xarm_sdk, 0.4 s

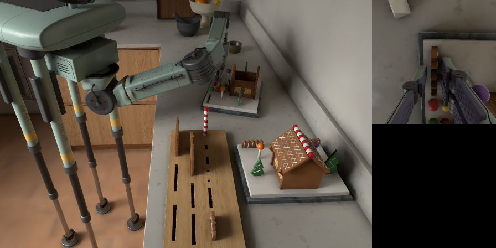R 434 509 57, 0 -1 -100, 96 29 -1, 21. Base. Camera 977 -648 682, -43 69 -59, 85 53 0
arm.set_servo_cartesian([434.3, 509.0, 57.4, -179.7, 0.5, 107.0])
arm.set_gripper_position(148)
base.move(0.0, 0.0, 0.0)

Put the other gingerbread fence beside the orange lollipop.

arm.set_servo_cartesian([442.3, 489.0, 128.0, -179.9, 0.4, 102.0])
base.move(0.1, 0.2, 0.0)
